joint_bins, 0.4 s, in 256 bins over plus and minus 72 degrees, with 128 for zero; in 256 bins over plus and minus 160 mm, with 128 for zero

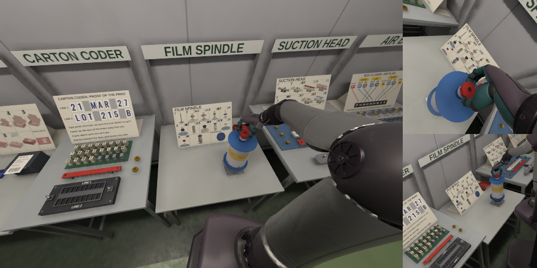R joints 6 10 1 107 41 47 -77, 497 62 335, 0 0 -100, 67 74 0, 37, tips 14 20 124, 25 72 125, 6 72 125, -10 41 58, -22 41 52. Torso joints 661. Base. Head 13 48. Camera 19 171 825, 65 15 -74, 22 -98 0

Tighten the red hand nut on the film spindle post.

111 120 124 137 83 102 214 60 128 126 128 128 129 129 128 129 129 128 128 127 128 128 128 128 128 128 128 128 128
